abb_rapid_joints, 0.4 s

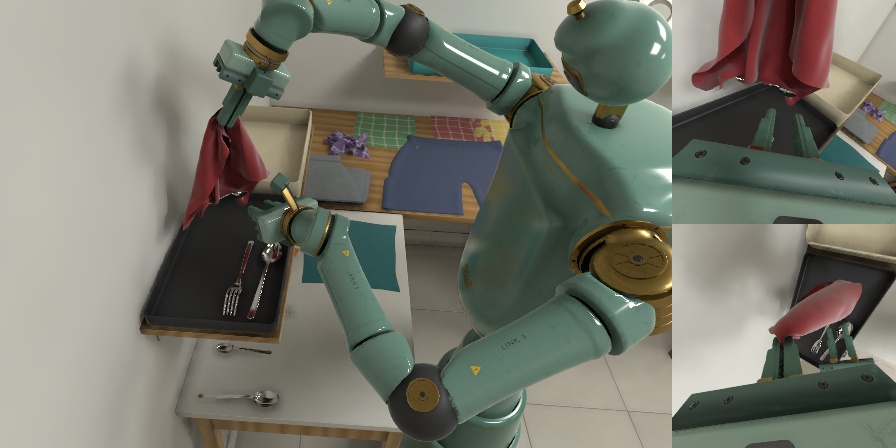R joints 114 10 -89 57 -121 97 81, 623 -52 616, 50 12 -86, -75 -43 -50, 3. L joints 68 28 -71 99 53 -43 38, 570 -27 435, 62 -68 -38, -75 -65 -5, 24. Torso joints 503. Base. Camera 428 645 1028, 0 -74 -68, -100 -4 5
T_ROB_R: MoveAbsJ [114.2,10.1,-88.6,57.0,-121.3,97.0,81.4], vmax, fine, tool0;
T_ROB_R: g_MoveTo 2.8;
T_ROB_L: MoveAbsJ [67.6,27.9,-71.0,98.8,53.0,-42.7,37.9], vmax, fine, tool0;
T_ROB_L: g_MoveTo 24.4;
Set_torso [503.4];
Set_base [0.0,0.0,0.0];

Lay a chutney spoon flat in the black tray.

T_ROB_R: g_MoveTo 3.3;
T_ROB_L: MoveAbsJ [69.1,27.3,-72.5,99.1,51.5,-45.4,36.1], vmax, fine, tool0;
T_ROB_L: g_MoveTo 25.5;
Set_base [0.1,0.0,0.0];
